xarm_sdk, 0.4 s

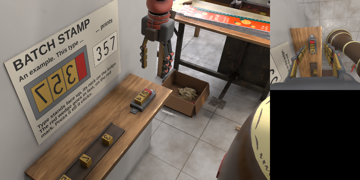R 516 -251 950, 1 0 -100, -100 4 -1, 70. Camera 206 385 1476, 39 -63 -67, -85 -52 0
arm.set_servo_cartesian([515.6, -251.3, 949.6, -179.5, 0.2, -92.3])
arm.set_gripper_position(449)

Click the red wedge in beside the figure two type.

arm.set_servo_cartesian([514.5, -251.2, 951.6, -179.9, 0.0, -92.2])
